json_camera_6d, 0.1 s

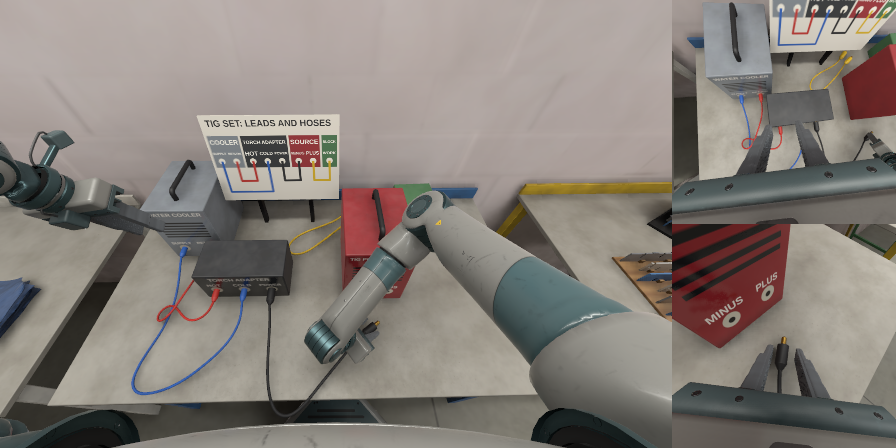R 100 313 753, 48 25 84, 60 62 -52, 40. L -416 7 552, 16 32 93, 98 -13 -12, 42. Base. Head 0 50. Camera 1650, 0 -64 -77
{"right": {"position": [0.100, 0.313, 0.753], "rotation": [0.647, -0.749, -0.146, 0.597, 0.615, -0.515], "gripper": 0.040}, "left": {"position": [-0.416, 0.007, 0.552], "rotation": [-0.086, -0.938, 0.335, 0.984, -0.133, -0.120], "gripper": 0.042}, "base": [0.000, 0.000, 0.000], "head": [-0.002, 0.873]}

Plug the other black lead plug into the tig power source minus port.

{"right": {"position": [0.102, 0.329, 0.778], "rotation": [0.650, -0.746, -0.148, 0.595, 0.620, -0.512], "gripper": 0.040}, "left": {"position": [-0.416, 0.007, 0.552], "rotation": [-0.085, -0.938, 0.335, 0.984, -0.132, -0.120], "gripper": 0.042}, "base": [0.000, 0.000, 0.000], "head": [-0.003, 0.873]}
